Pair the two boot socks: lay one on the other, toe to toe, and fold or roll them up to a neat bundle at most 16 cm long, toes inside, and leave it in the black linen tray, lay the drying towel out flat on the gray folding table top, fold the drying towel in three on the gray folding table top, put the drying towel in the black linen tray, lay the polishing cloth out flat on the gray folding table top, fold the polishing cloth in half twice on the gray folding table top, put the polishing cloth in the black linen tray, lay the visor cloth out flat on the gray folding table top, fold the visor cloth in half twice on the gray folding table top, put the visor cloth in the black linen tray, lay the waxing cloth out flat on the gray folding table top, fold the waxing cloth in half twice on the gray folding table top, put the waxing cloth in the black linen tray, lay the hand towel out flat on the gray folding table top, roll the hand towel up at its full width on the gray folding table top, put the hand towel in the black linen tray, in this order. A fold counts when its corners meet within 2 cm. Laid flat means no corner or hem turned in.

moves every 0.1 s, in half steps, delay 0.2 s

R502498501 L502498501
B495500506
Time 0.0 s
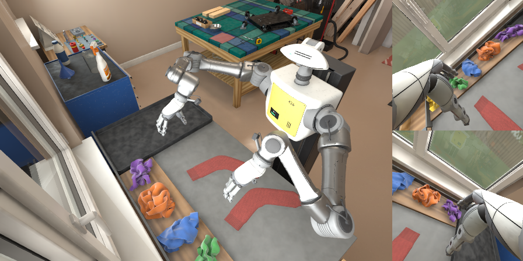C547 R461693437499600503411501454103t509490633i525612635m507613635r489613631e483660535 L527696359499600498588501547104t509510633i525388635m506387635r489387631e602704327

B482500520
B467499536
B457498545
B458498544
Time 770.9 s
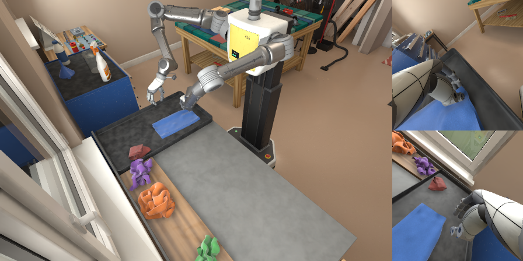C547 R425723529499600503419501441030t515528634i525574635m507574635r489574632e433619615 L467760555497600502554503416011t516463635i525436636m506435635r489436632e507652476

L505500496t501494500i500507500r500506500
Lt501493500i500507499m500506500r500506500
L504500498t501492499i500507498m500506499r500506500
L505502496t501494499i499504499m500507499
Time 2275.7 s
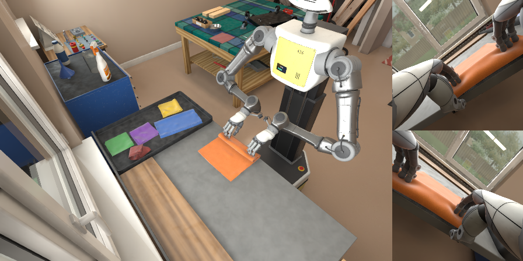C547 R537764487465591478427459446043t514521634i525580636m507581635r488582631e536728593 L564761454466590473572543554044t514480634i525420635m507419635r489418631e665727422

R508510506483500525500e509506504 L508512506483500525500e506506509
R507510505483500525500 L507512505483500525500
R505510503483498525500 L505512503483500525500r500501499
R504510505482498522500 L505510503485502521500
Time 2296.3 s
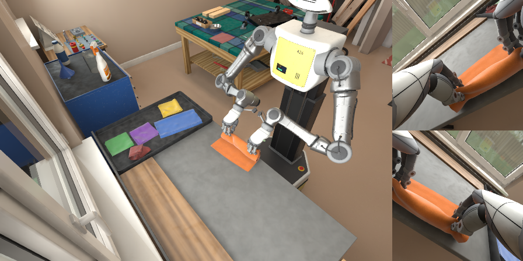C547 R533752479496600499422496438005t516536635i525558636m507557637r489552632e533728579 L559750446496600496577506563008t516466636i527442636m506442635r489448631e653723416

R478494480520498475500t502519494i498492497 L479496481518498474500t502480494m500505498
R476496478519498477500t502519494 L479496481519498477500t502480494
R475496480518498478500t502519494 L480498483519498477500t502480494
R477498481518496478500t502519494 L480500483518498478500t502480494
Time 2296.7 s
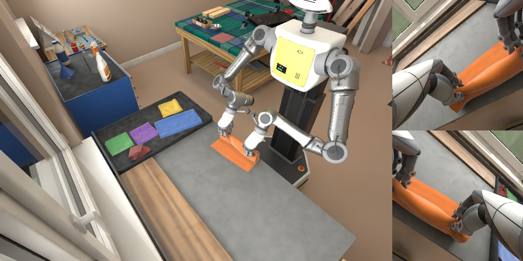C547 R529751476513598514424519437005t516536635i525558636m507556637r489552632e528724569 L555750443514599510576483563007t516466636i527442636m506442635r489448631e644719413

R476502478517496480500t502519494 L480500483515496481500t502480494
R476504478515498481500t502519494 L478502482515496481500t502480494
R475506480517498483500t502519494e479472456 L478504482515498481500t502480494e460478491
R477508481514498483500t502519494e470464462 L480504483514498483500t502480494e464468482
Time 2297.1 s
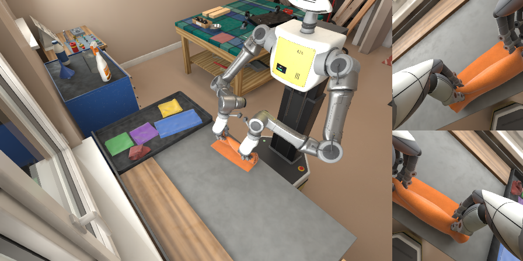C547 R524750472528592528431540440005t516536635i524558635m507555637r489552632e524720559 L551750439529593524570463561007t516466636i527442636m507442635r489448631e636717412

R478510482512498486500t502519494e469458468 L481506485513498485500t502480494e466464479
R480512483511498488500t502519494 L484508484512498486500t502480494
R481514485508498489500t502519494 L486510485510496490500t502480494
R486514488506500492500t502519494 L490508490507496493500t502480494
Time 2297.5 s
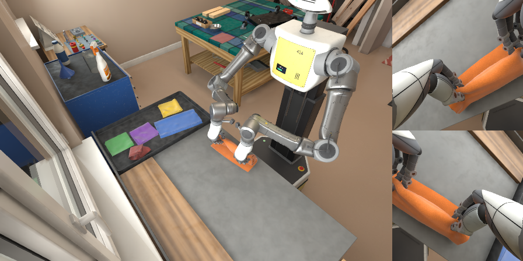C547 R520752468539584539438555444004t516536635i524558635m507555637r489552632e519713551 L546751435540585534563447557007t516466636i527442636m507442635r489448631e629711409

R490510493503500495500t502519494 L495506494503498495500t502480494
Rt502519494 L497504498501500498500t502480494
Rt502519494 Lt502480494
Rt502519494 Lt502480494
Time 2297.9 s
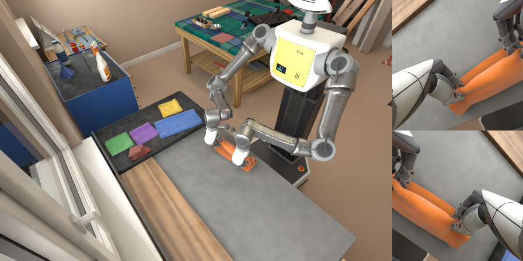C547 R516755465544578544442562447004t516536635i524558636m507555637r489552632e518710545 L544753433545580540558440555007t516466636i527442636m507442635r489448631e625709409

Rt502519494 Lt502480494
Rt502519494 L502498501t502480494
R498498499t502519494 L498496499t502480494
R495498497501500498500t502519494 L496496495501500498500t502480494
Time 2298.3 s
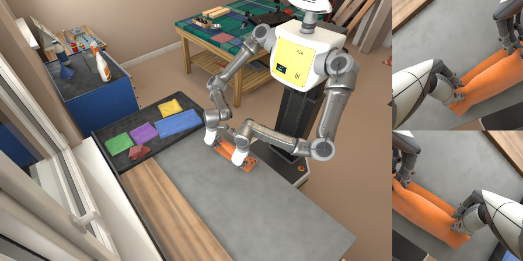C547 R516755465544579543442562447004t516536635i524558636m507555637r489552632e518710545 L544754433545580540559440554007t516466636i527442636m507442635r489448631e625709410

R492496494t502519494 L491496491t502480494
R490496490503500500500t502519494 L490498490502500497500t502480494
R488498489503500500500t502519494 L488498489t502480494
R490502490502500497500t502519494 L490500490501500498500t502480494
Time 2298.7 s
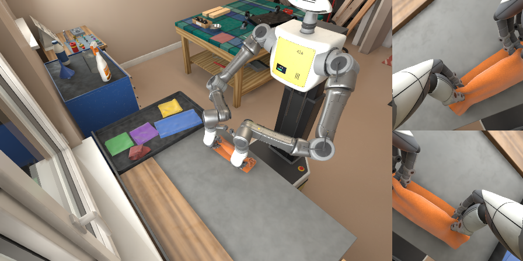C547 R515755464545578544443563447004t516536635i524558636m507555637r489552632e518709544 L542753431546579541558439554007t516466636i527442636m507442635r489448631e624708409

R492504494t502519494 L493502493501500498500t502480494
R493502495t502519494 L496502495t502480494
Rt502519494 Lt502480494
Rt502519494 L500498500t502480494
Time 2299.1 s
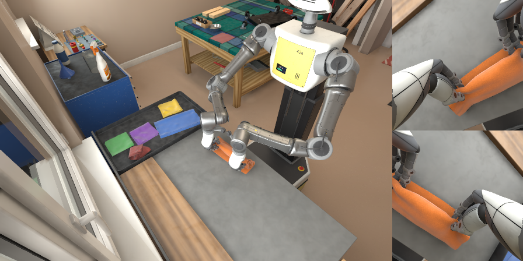C547 R513756462546576545444565448004t516536635i524558636m507555637r489552632e518707540 L540754429547578542557437553007t516466636i527442636m507442635r489448631e621707410

Rt502519494 Lt502480494
Rt502519494 Lt502480494
Rt502518494 Lt502480494
R498496499498500503500t501511496i500500499m500502498r500507501 L497496500498500503500t501488496i498502498m500498500r500493501
R495494497495500507500t499495499i501513501m500516500r500518501 L494496498495500507500t499503498i499485501m500486501r500481501
R490492493488500514500t498485499i500520500m500520500r500531502 L492494494488500514500t498513498i499481500m500478500r500472500
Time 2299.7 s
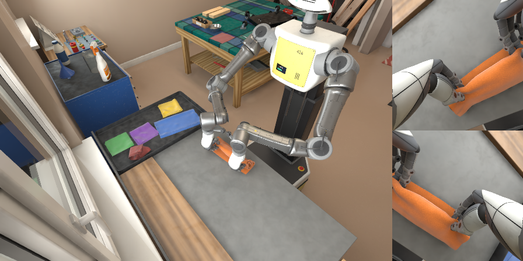C547 R512756461546576545444564448004t516536635i524558636m507555637r489552632e518707540 L540754429547578542557437553007t516466636i527442636m507442635r489448631e621707410

R489492492481500521500t497482499i500520499m500522499r500520499 L491492491481500521500t497516499i499479499m500481500r500477500
R490490490477500526500r500509498 L490490490477500526500t498513500m500488500r500488499
R491490491475500529500t499495500i500505500r500504498 L490490493476500527500t499505500i499494499r500495499
R491488491475500529500m500502500 L490490493475500529500i500499500m500499500e525504493
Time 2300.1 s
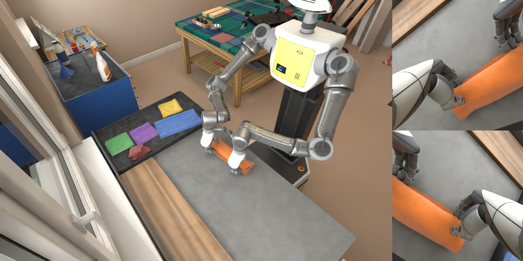C547 R510755459538584539438554443035t514525634i525577636m507575636r489578633e517708543 L538753427539585535562448558036t514476634i525424636m507422635r489422632e623707409

R492490494475500529500 L491490491475500529500r500499500
R493492495474500526500 L495492494476500527500
R496494499477500523500e503514534 L498494496477500526500
R497490500482500519500 L500492500481500521500
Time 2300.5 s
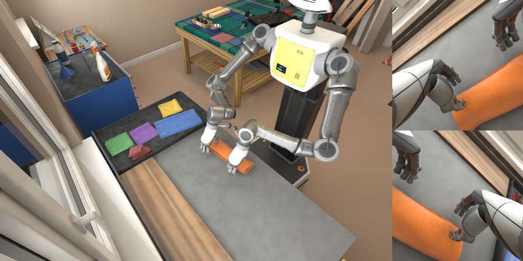C547 R507754456519596522429529435046t513519634i525582636m507582635r489582631e518711550 L535751424521596518571473565046t513481634i525418636m507418636r489418631e629709407

R502490501487500515500 L500490503487500515500
R502492501491500509500 L500492503
L502496501498500503500
R500500503
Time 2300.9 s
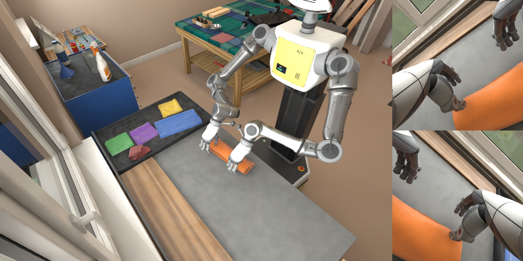C547 R506752455505600508427510433046t513519634i525582636m507582635r489582631e519714557 L534750423506600504573493568046t513481634i525418636m507418636r489418631e634711408

hold
hold
hold
R508494499t500497500i500503500m500503500r500503500 L508492496t500503500i500497500m500497500r500497500
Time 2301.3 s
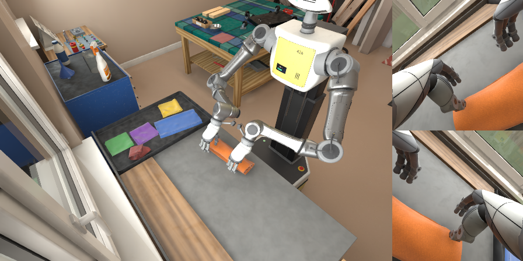C547 R505752455504600507427508433046t513519634i525582636m507582635r489582631e519715558 L534750423505600503573495568046t513481634i525418636m507418636r489418631e634711408

R515488496499500502500t499494500i500507500m500506500r500507500 L516486487499502502500t499506500i500493500m500493500r500493500
R523482494t499491500i500510500m500509500r500510500 L528478478498502503500t499506500
R529480493498500503500t498490500i500511500m500511500r500511500 L536472469495504504500
R532482493t498489499i500511499m500511500r500511500 L540470467495504504500
R532484496499500502500t498489499i500511499m500511500r500511500 L541472470497504505500e547478472
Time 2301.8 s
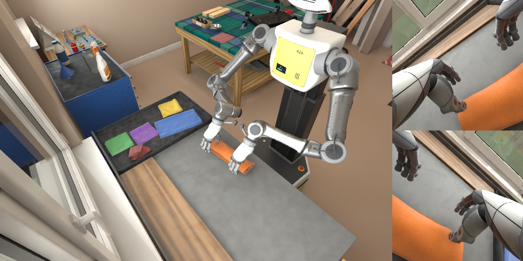C547 R508750454504600506426507433057t513514634i525588636m507588635r489589631e520715556 L537747421503600502574496567056t513485634i525413636m507412636r489412631e638710406

R531490495499500502500t498489500i500511500m500511500r500511500 L541472473497504505500
R529494493499500502500t498489500i500511500m500511500r500511500 L540470474497504505500
R528496495499500502500t499492500 L540470474497504505500
R527496497499500502500i500503500 L540470474494504505500
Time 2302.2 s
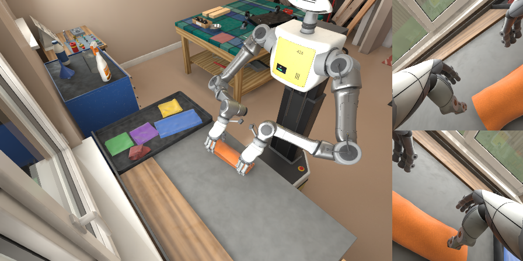C547 R514747453502600505426505433085t510500634i525603635m507602635r489603632e521716554 L545741414500600499576501565059t512487634i525411636m507411636r489411631e648706400

R527498497 L540470477494502505500
R528500495499498502500 L540470477495502507500
R526500494 L541470480495502507500
R528498495499500502500 L541472480495502507500e551470487
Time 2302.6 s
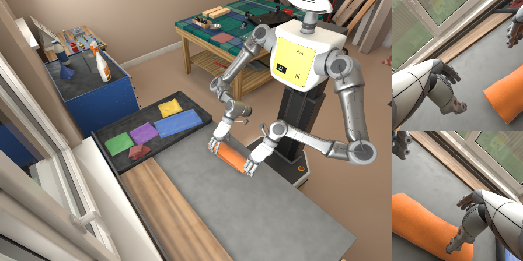C547 R520747451501600504426503433101t509492634i525610635m507609635r488610632e524718552 L554735408495600495578507563059t512487634i525411636m507411636r489411631e659702397

R528498498 L543472481495502507500
R528498498499500502500 L545470481494502505500
R528500498 L547470482494502505500
R528502498497500500500e506502492 L544470482497502505500
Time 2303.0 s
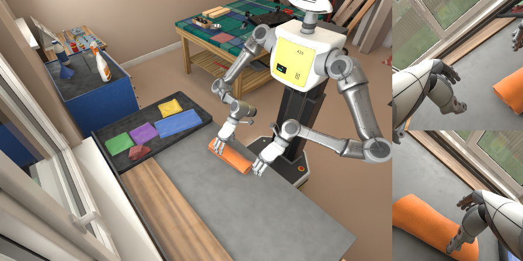C547 R526747450500600503426502432100t509492634i525610635m507609635r488610632e526719550 L563729403490599492578513561059t512487634i525411636m507411636r489411631e672696395

R523502499 L536476486497502505500
R514500500 L526482491
L515490496499500502500
hold
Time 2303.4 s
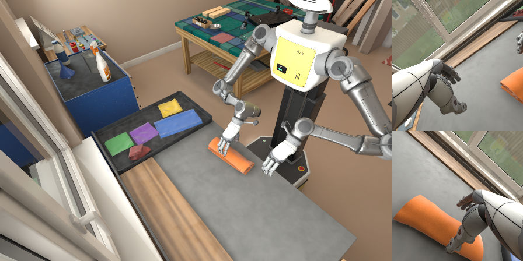C547 R531748449499600502426500432100t509492634i525610635m507609635r488610632e528720549 L572724399486598488578518559059t512487634i525411636m507411636r489411631e684689394

hold
hold
hold
hold
L499498504
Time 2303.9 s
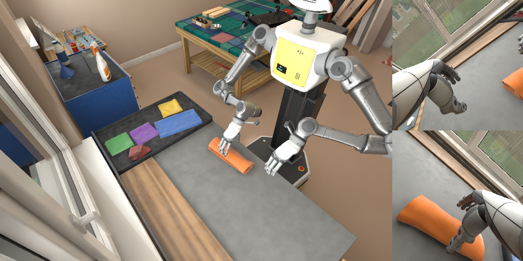C547 R532748449499600502426501432100t509492634i525610635m507609635r488610632e528721549 L573723398485598488578519559059t512487634i525411636m507411636r489411631e686688394

R499498504
hold
R500498503
hold
R500498503 L499498504t500501500i500499500m500499500r500499500
R494498508 L492504514t499504500i500496500m500496500r500496500
R487498515499500502500 L480510528501498498500t499508500i500492500m500492500r500492500
